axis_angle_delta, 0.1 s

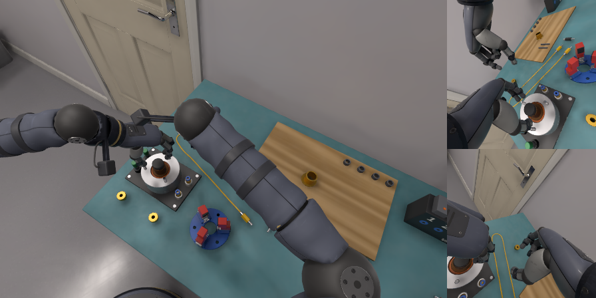R 620 -122 175, -1 4 -100, 98 20 0, 28, tips 15 17 124, 15 77 125, 6 43 75, -10 40 66, -21 39 59. L 556 -26 123, 0 0 -100, -66 75 0, 46, tips 15 -16 124, 24 -76 125, 7 -76 125, -10 -40 66, -21 -39 59. Camera 283 -260 703, 51 10 -86, 23 -97 2

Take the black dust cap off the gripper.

right position: 1.6 1.4 0.7; rotation: -0.94 -0.33 -0.02 2.4; gripper: 2.8; thumb: 0.0 0.0 0.0; middle: 0.0 0.0 0.0; ring: 0.0 0.0 0.0; little: 0.1 0.1 -0.1
left position: -0.1 0.0 -1.7; rotation: 0.64 0.63 -0.45 0.1; gripper: 3.9; thumb: 0.0 -0.6 -0.1; index: -0.1 0.3 -0.1; middle: 0.0 0.3 -0.1; ring: 0.0 0.0 0.0; little: 0.0 0.0 0.0
